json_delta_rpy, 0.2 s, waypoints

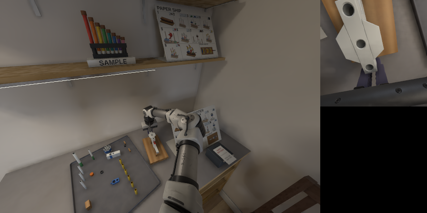R 874 80 73, 8 2 -100, -35 94 0, 9. Base. Head 0 31. Camera 260 0 698, 85 0 -52, 0 -100 0

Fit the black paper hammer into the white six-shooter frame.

{"arm": {"position": {"x": -3.0, "y": -1.0, "z": -1.0}, "rotation": {"roll": -0.1, "pitch": 0.7, "yaw": 0.1}, "grip": 0.00}, "base": {"forward": -0.8, "left": 0.3, "turn_left": 0.0}, "head": {"pan": 0.1, "tilt": -0.1}}
